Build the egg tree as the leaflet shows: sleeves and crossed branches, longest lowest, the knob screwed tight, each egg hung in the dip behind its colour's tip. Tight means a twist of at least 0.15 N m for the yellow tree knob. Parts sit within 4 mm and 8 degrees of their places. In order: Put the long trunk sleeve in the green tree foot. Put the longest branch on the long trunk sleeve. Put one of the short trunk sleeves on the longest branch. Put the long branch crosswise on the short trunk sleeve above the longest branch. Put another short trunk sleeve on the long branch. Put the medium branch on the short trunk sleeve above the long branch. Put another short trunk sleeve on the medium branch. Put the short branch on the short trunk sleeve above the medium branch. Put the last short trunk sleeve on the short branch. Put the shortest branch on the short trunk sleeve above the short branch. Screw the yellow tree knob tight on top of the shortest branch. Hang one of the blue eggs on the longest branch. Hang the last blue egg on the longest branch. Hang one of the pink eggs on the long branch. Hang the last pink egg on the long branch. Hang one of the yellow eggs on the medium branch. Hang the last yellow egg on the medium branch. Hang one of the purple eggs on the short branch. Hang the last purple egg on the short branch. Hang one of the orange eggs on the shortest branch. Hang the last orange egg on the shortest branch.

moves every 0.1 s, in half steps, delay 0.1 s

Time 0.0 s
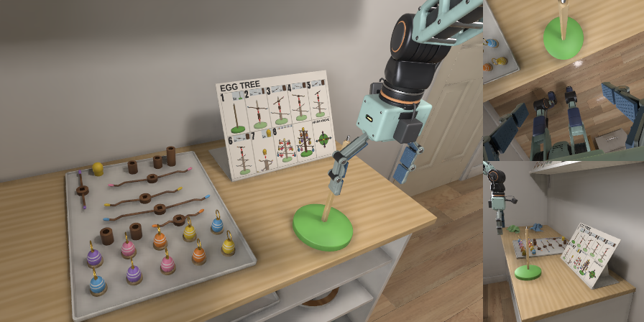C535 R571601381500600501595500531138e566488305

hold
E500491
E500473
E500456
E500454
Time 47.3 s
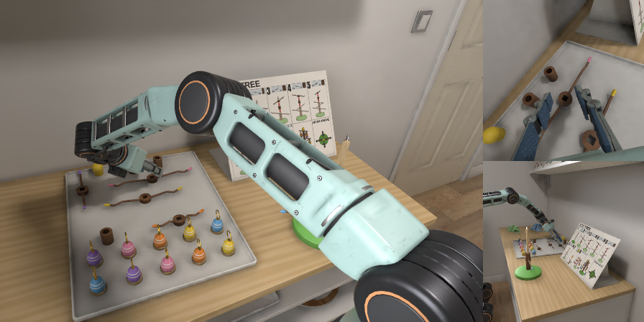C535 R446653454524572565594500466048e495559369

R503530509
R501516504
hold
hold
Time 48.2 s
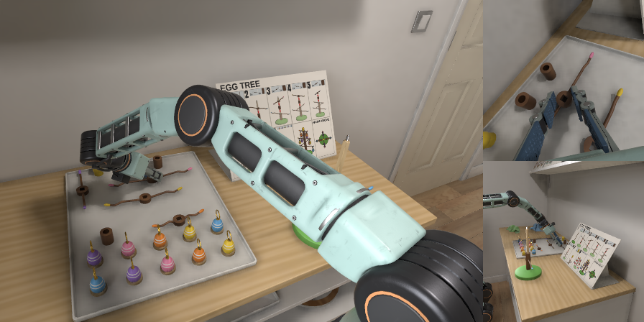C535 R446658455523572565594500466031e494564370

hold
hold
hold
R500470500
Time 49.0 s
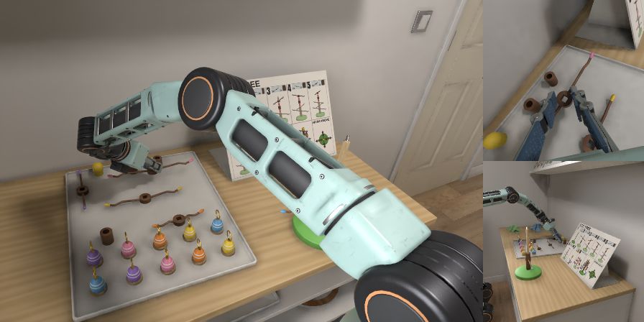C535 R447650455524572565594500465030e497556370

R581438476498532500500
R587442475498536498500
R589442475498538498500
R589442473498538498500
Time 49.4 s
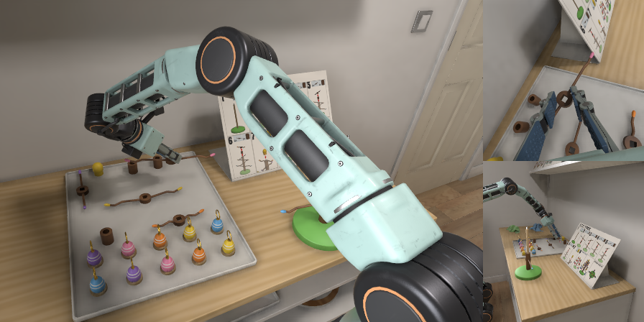C535 R464635450538572558584501445030e503542370

R589442473498536498500
R587442473498536498500
R587442473500538500500
R589442473500538500500
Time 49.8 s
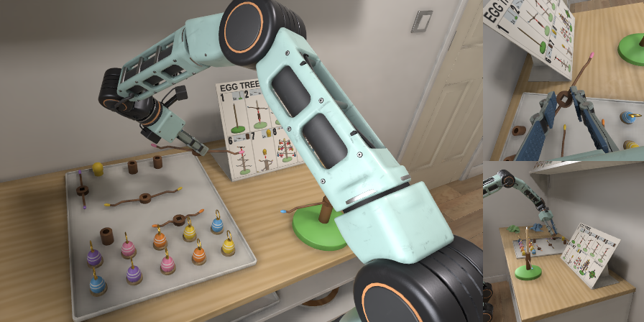C535 R483622444552572546566500425030e511531369

R591442473498536498500
R591444473498536498500
R591446473498538498500
R591448473498538500500
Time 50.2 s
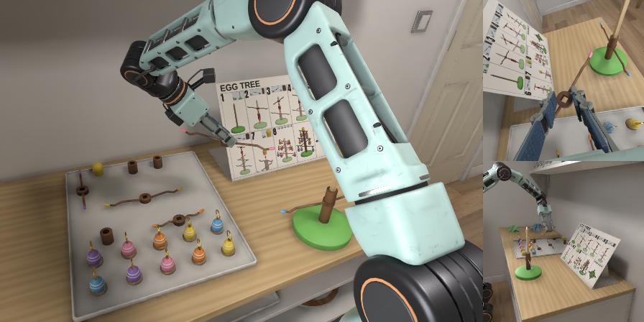C535 R503610438562572532545501411030e521521366

R593450472498538500500
R596454470498538498500
R595456472498536498500
R595460472500536500500
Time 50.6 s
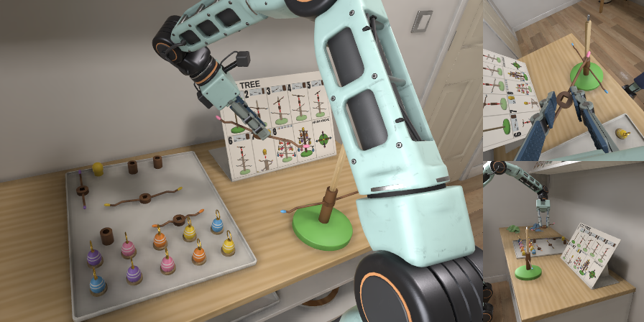C535 R520600432567572515522500402030e530513364

R598460470500536500500
R598464470498536500500
R598466470498536498500
R595470472498534498500
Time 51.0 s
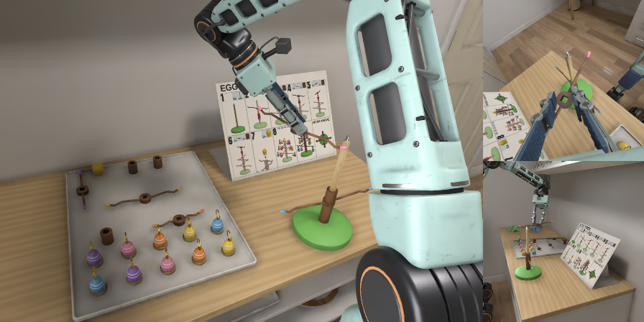C535 R544591424569573495492500400030e540507360

R593472472500534498500
R579478475500528500500
R555484482500520500500
R529492492
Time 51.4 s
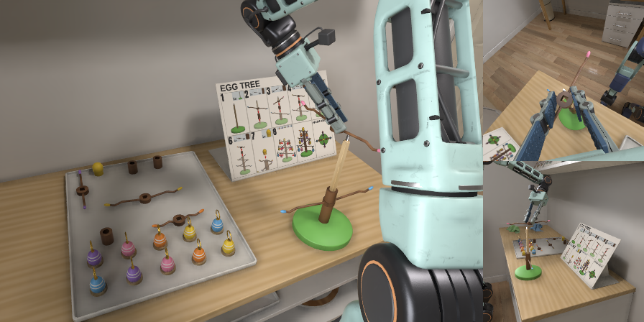C535 R563585418565573478468500405030e548504357

hold
hold
R498500500
R500502500500502500500
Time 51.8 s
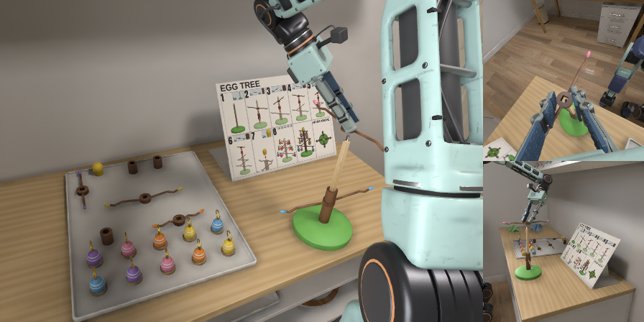C535 R567584417565572476464500407030e549503357

R502508498500510500500
R506516499500516502500
R506522499500514502500
R504524499500510500500
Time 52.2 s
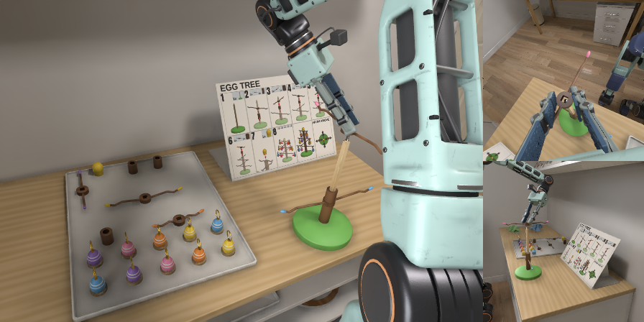C535 R567585417563572473460500408030e550505359

R500522500
R500522500
R500520500
R500516500
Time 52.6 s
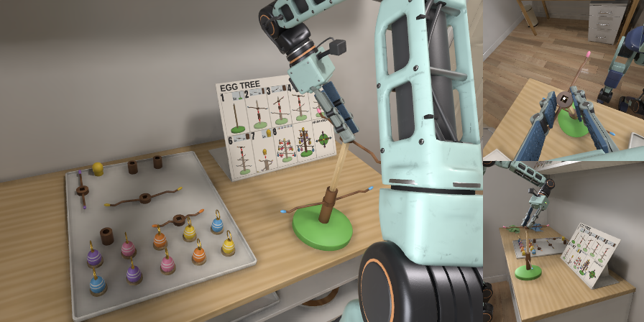C535 R568590417562572469454500411030e550507362

hold
hold
R500500500
hold
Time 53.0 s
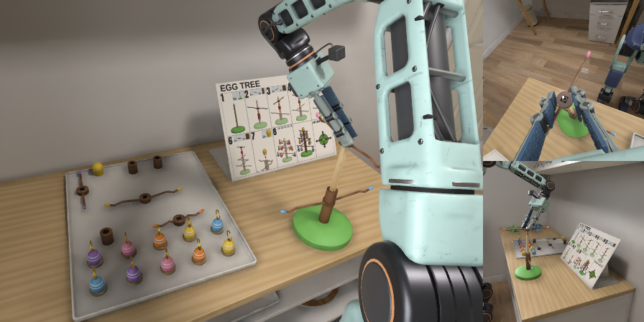C535 R568593417561572469455500411030e550508362

R500504500
R500526500
R498552500500502500500
R498576500
R498586500
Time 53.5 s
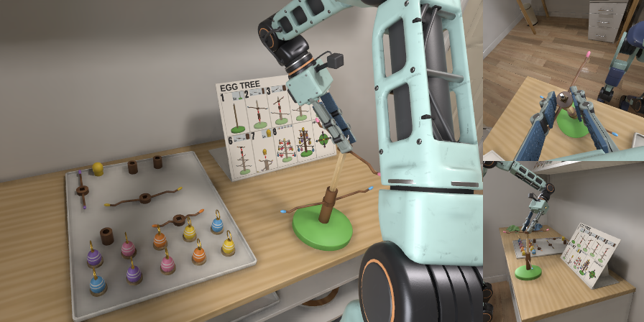C535 R568598417561572468454500411030e550510364

R498592500
R498586500
R498574500
R498556498
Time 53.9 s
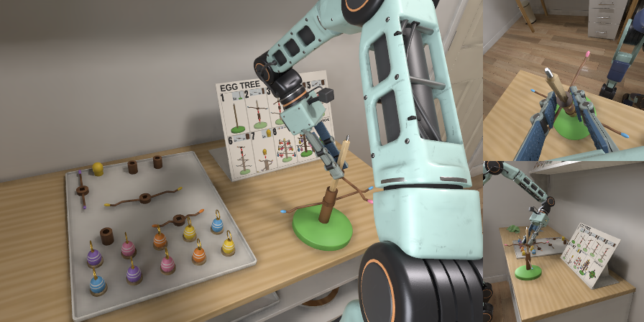C535 R568617417562572468454500411030e549517371

R498536498
R498522500
R498512500
hold
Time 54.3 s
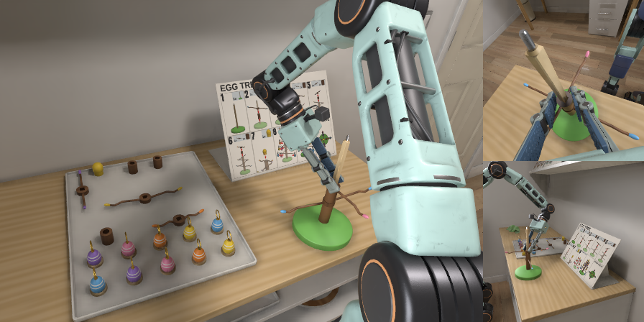C535 R568626417562572469454501411030e549521375

hold
R500500500500500500500
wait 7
R500500500500500500514
hold
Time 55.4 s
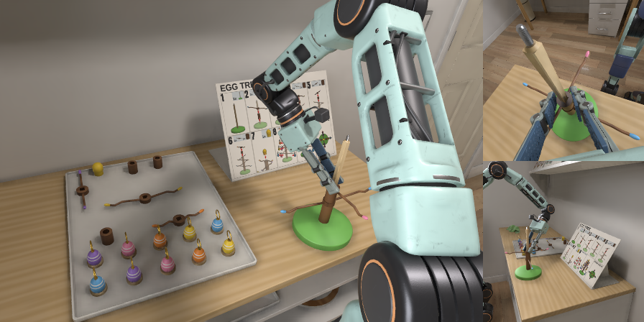C535 R568626417562572468454500411030e549522375

R498500500500500502500
hold
hold
hold
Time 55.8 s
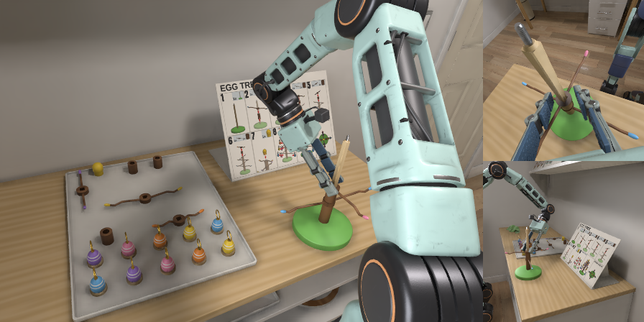C535 R567627417561573468454500411044e549522375

R497494504
R485480508
R470466514
R454448521
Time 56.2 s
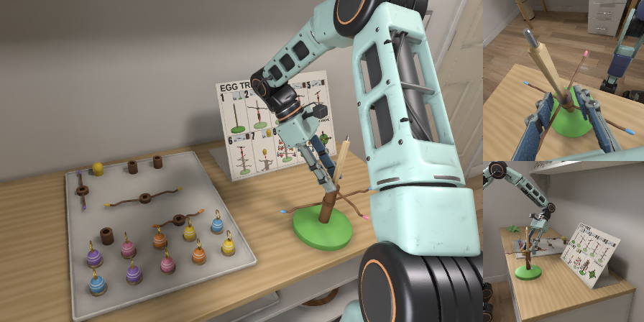C535 R566625418561573468454500411044e548521374

R443442530500496500500
R435456531500488500500
R433478530500480498500
R433500530500470498500
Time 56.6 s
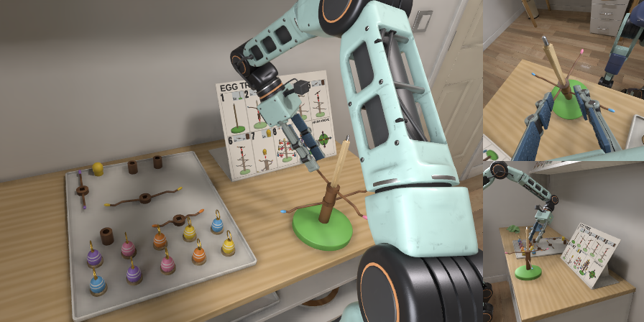C535 R554614423562573471458500409044e543521374

R433516528500466500500
R431522528500464500500
R431522528500462500500
R431520528500462500500
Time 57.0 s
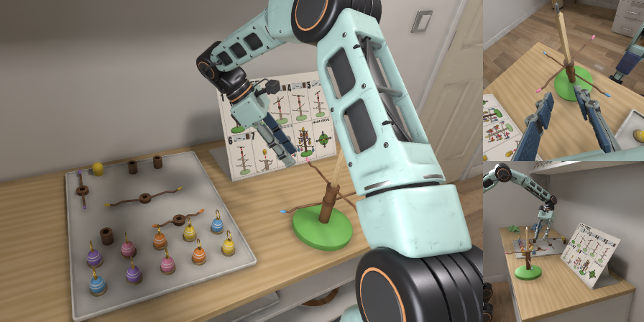C535 R538616431568572489484500401044e534524374

R433520528502462500500
R433522530502462500500
R431522530500462500500
R431522530500462500500
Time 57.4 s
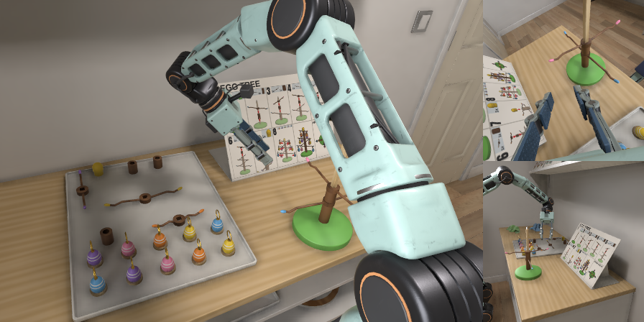C535 R523621437569572509512500401044e526527374

R431520528502464502500
R431520528502464502500
R431520528500462500500
R431522528500462500500
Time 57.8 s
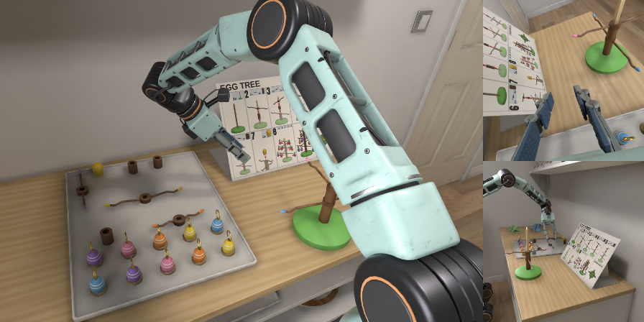C535 R508625444564572527539500408044e520531373

R431522530502462500500
R431520530502462502500
R429520528502462502500
R429522528500462500500
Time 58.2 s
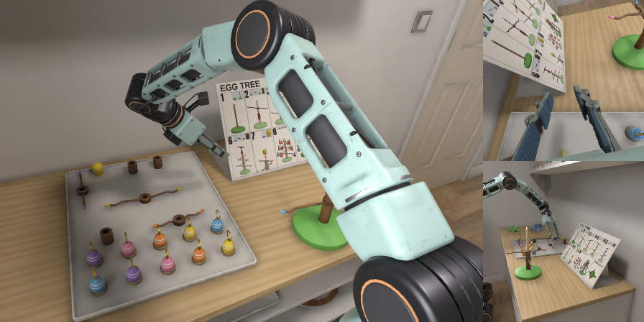C535 R493630450554572544563500422044e515535373

R429522528500462500500
R431520530502462502500
R431520528502462502500
R431520528502462500500
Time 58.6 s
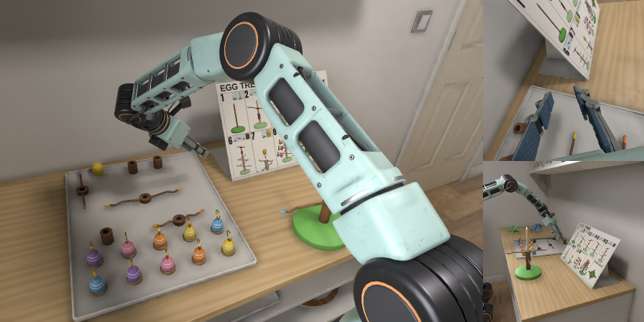C535 R477635457540572557582500443044e511539373

R429522528500462500500
R429520528500462502500
R431520530502462502500
R431520528502462502500
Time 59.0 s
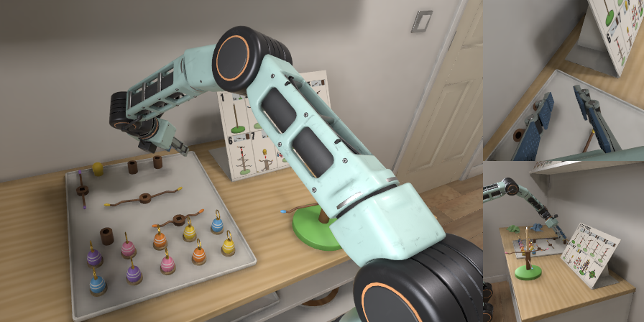C535 R462639463523572565595499468044e508544374

R433520526500464502500
R446516522500470502500
R461512516502478502500
R480504509502488502500
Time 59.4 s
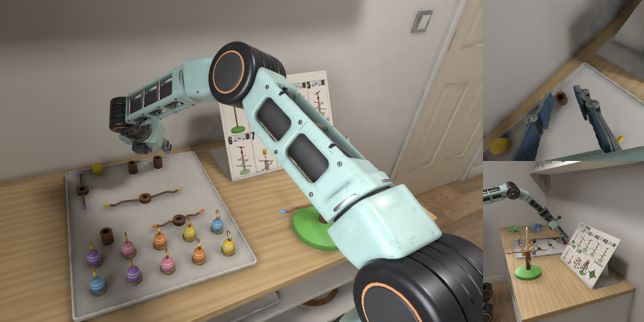C535 R450643468508572569599499489044e507550375

hold
hold
hold
R502508502500490500500
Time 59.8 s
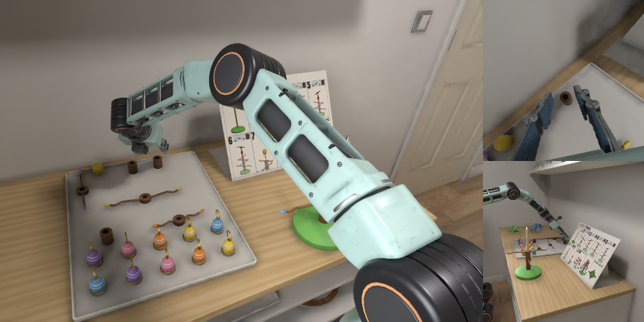C535 R447643469503572569600500495044e507550376

R501516506500478500500
R505520509500470500500
R503522509500464500500
R503524507500462500500
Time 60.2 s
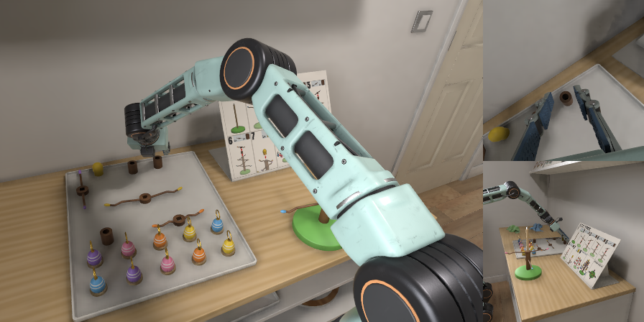C535 R448647470492572569599500512044e511549377

R503526507500462502500
R503524507500464502500
R503522507500470500500
R503526507500480500500
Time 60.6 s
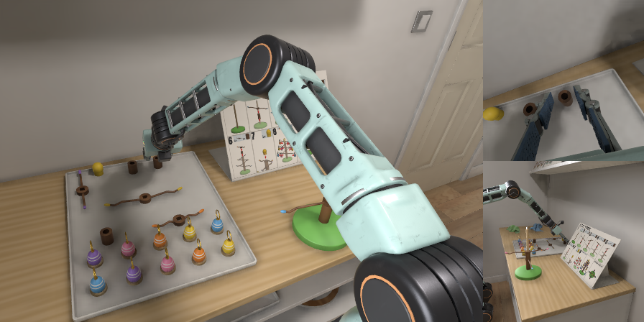C535 R449652472473572564592500538044e518548381

R503528507500488500500
R501518504
hold
hold
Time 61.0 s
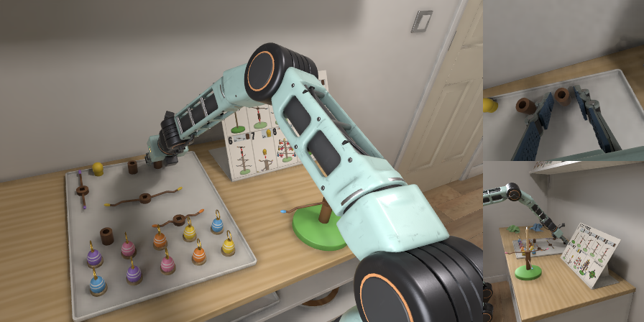C535 R449657473469572562589500545044e520551383

hold
R500500500500500500468
hold
hold
hold
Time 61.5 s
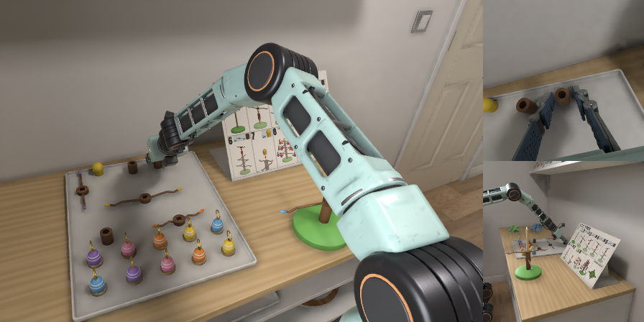C535 R449657473469572562589500545034e520551383

hold
hold
hold
hold
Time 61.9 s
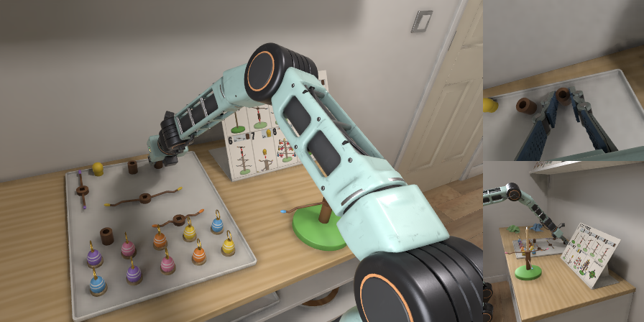C535 R449657473469572562589500545025e520551383

R502470500
R506440499
R522430489498498500500
R539436480498496500500
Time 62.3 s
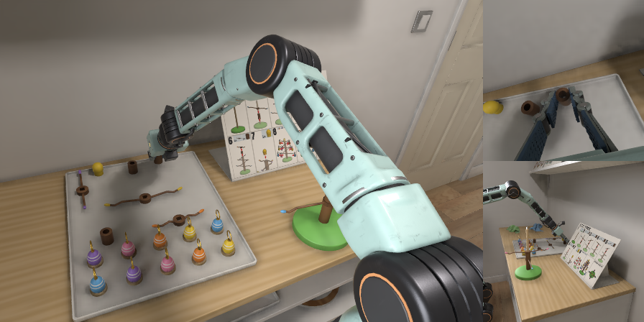C535 R449650473469572562589500545025e521546381

R559440472500494500500
R574444465500494500500
R583446460500494500500
R585448460498494500500e587434475
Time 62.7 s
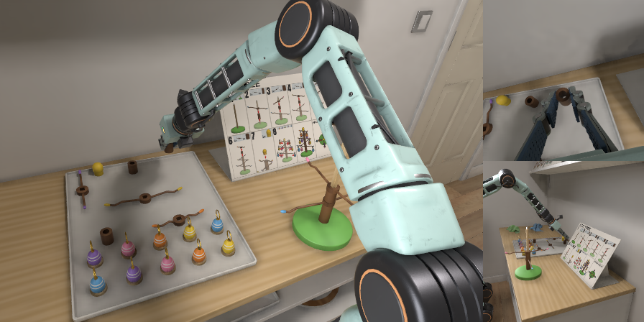C535 R461637467466571561587500549025e532530377

R585448460498492500500e584438468
R583448460498492500500e575440459
R583446460498492500500e570440452
R583446462498492500500e563444445
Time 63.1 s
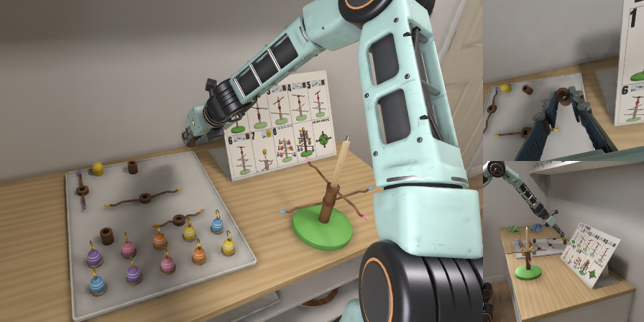C535 R480625458463572559585500553025e551516371

R581448462500492500500e558446438
R583448460500494500500e555450433
R583448460498494500500
R583448462498492500500
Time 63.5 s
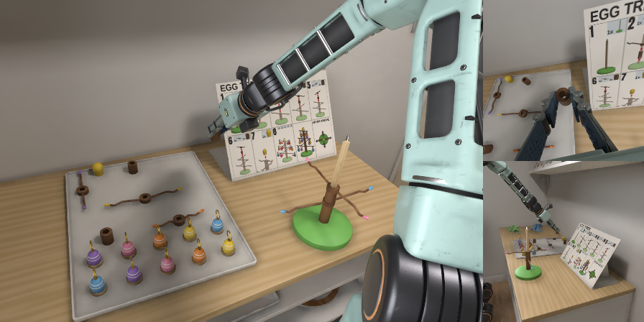C535 R497613450461572558582499557025e565505358

R583450462500492500500
R587452461500492500500
R589454459500492502500
R587456461500492502500
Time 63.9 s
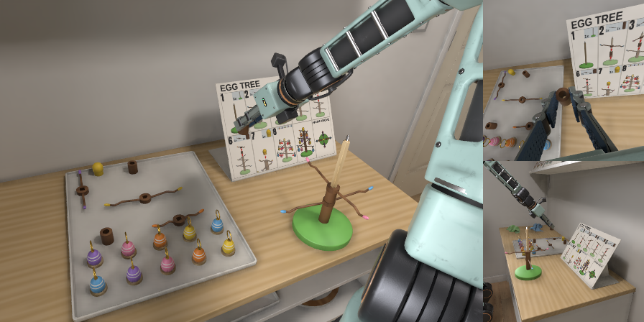C535 R516602441458572555579499561025e573496341

R589458459500492500500
R589460459498492500500
R589464459498492500500
R591466459500492500500
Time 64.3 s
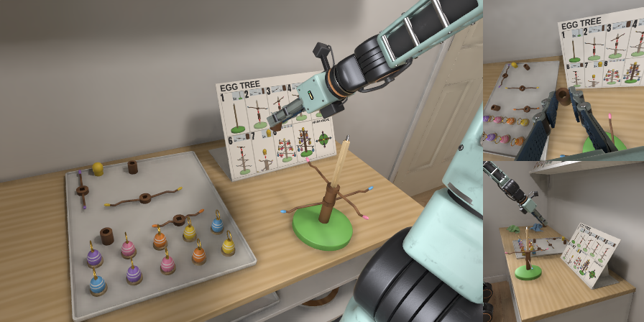C535 R535593432455572553576500565025e575490325

R593468457500494500500
R593470457498494500500
R591474457498492500500
R591476461500492500500
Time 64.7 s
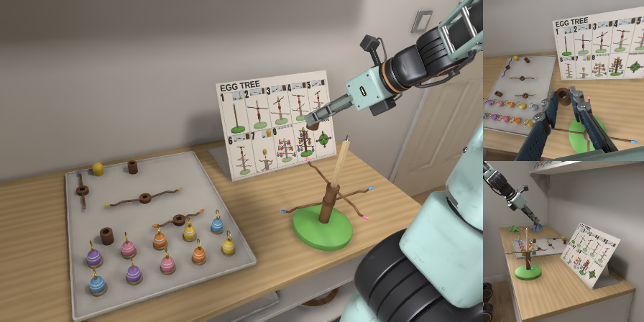C535 R554586422453572551573500568025e571487315

R576480467500494502500
R555486474500496500500
R528494486
R511498496
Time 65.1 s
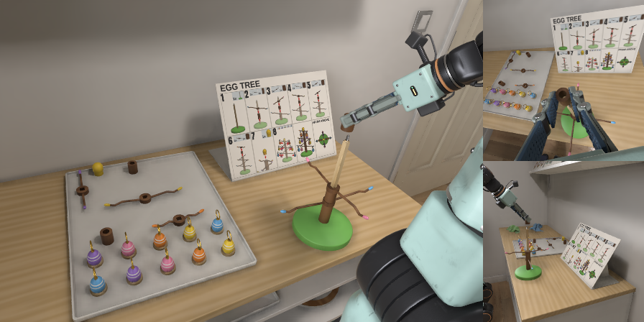C535 R570582414450572549570500572025e572487312

hold
hold
R497514504498498500500
R497530506498496500500
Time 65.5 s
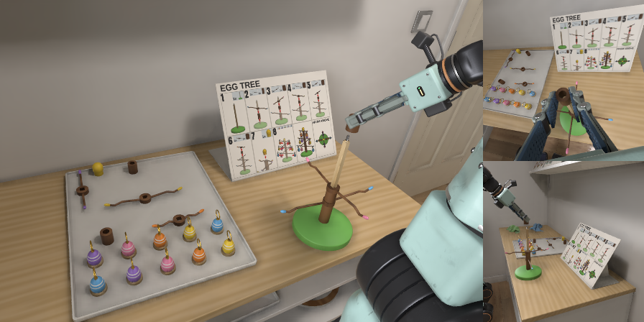C535 R571581414450572549570500572025e572487312

R499532506
R500526500
R500518500
R500516500
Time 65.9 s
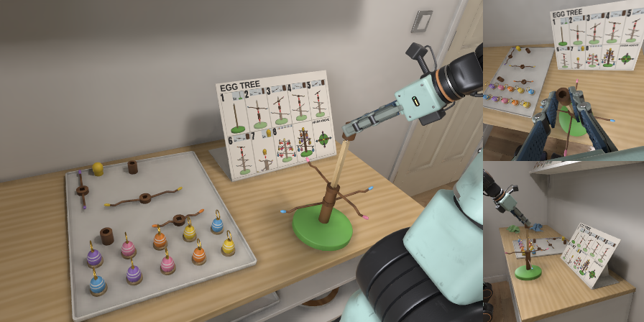C535 R571587415449572547568500573025e578489314

R500514500
R500512500
R502508500
hold
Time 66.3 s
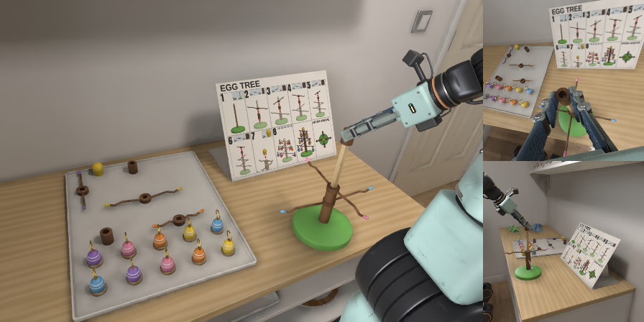C535 R571591415449572547568500573025e580490315

hold
hold
R502524500
R502550500
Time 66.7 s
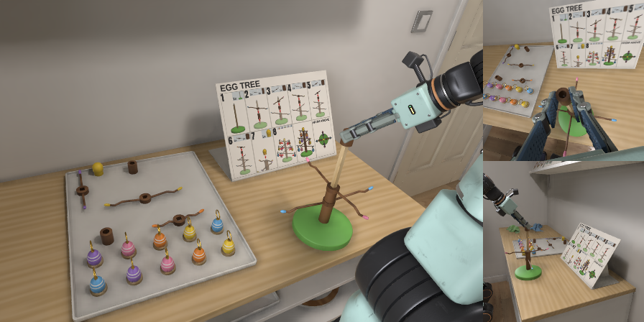C535 R571591415449572547568500573025e580490315

R502570500
R502580500e566532520
R502582500
R502578500
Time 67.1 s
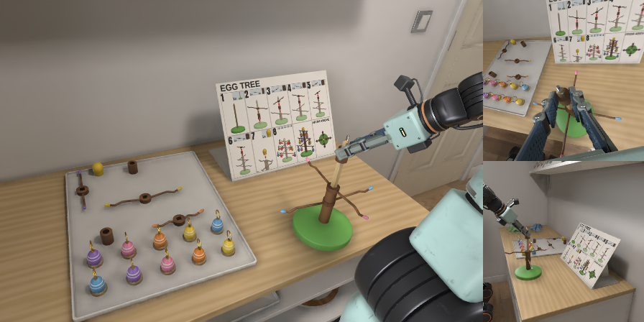C535 R571605415449572547568500573025e591495319

R500566500
R502548500
R500532500
R500520500
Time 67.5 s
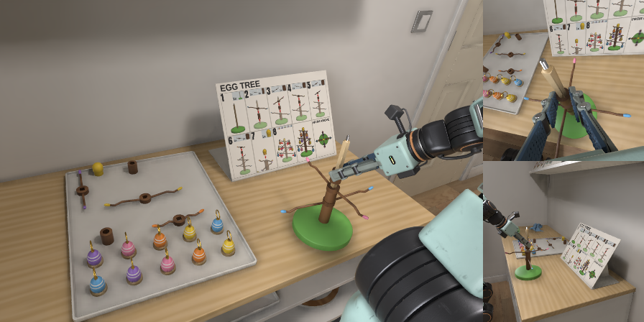C535 R571619415449572547568501573025e603503324

hold
R500502500
hold
hold
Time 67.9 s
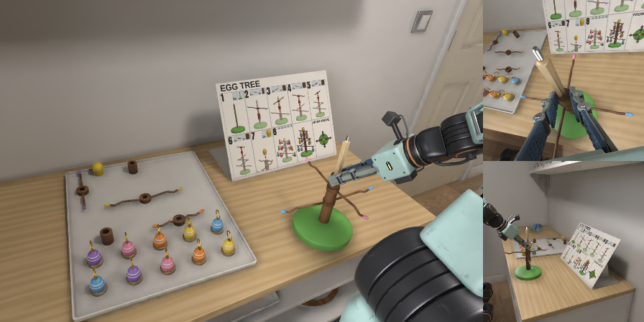C535 R571622415450573547568500573025e605505325

R502500500500500500523
hold
R502498500
hold
hold
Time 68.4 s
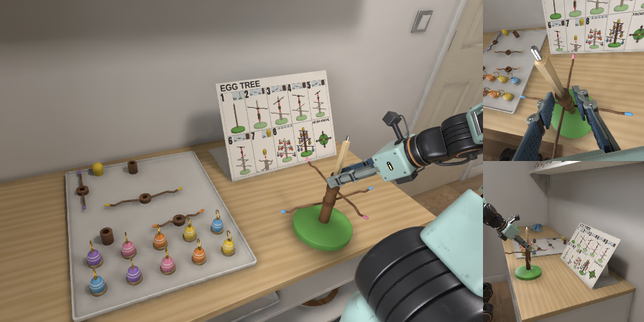C535 R571622415450573547568500573046e605505325

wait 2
R500498498
R507490493
R517476484
R529460472
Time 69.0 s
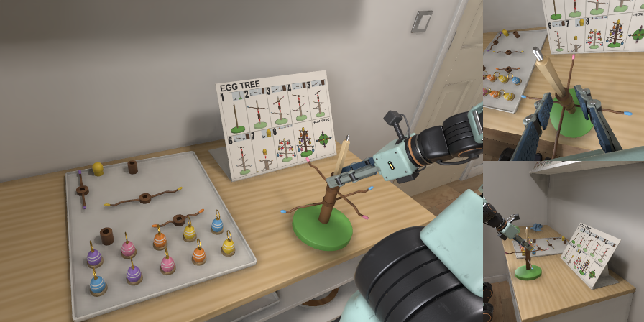C535 R572621414450573547568500573048e604504324

R536446461
R526450459500498500500
R505466464500496500500
R475490468498492500500
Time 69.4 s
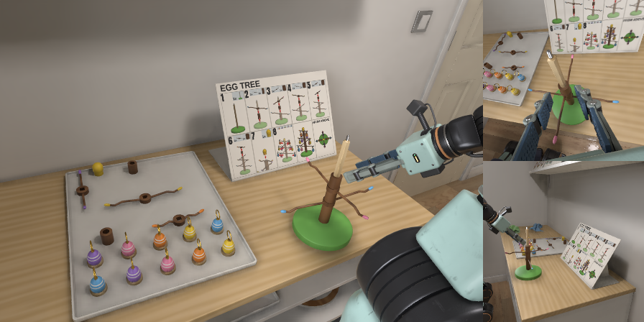C535 R578611406450573547568500573048e596496316

R442512469498490498500
R417526475498486498500
R403532483496486497500
R397534497496484497500
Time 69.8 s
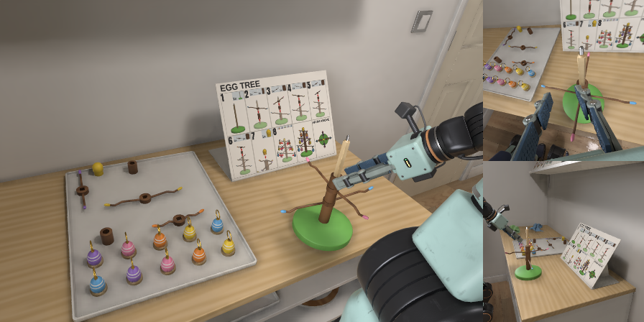C535 R567612400448574543563499578048e591494315

R393532510497484495500
R397530523497484495500
R397528529499484496500
R402528534499486496500
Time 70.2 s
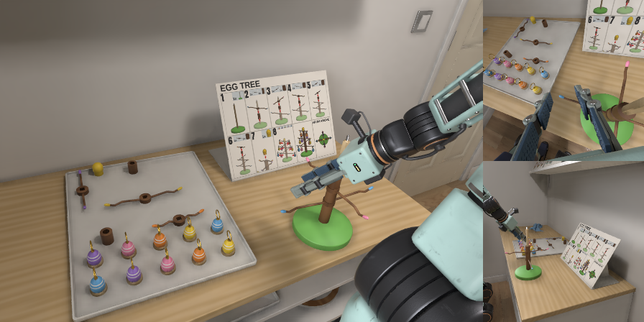C535 R544619402445576534553500585048e592497325

R400528533499486496500
R400528535499486496500
R400526533499486496500
R400526533499486496500
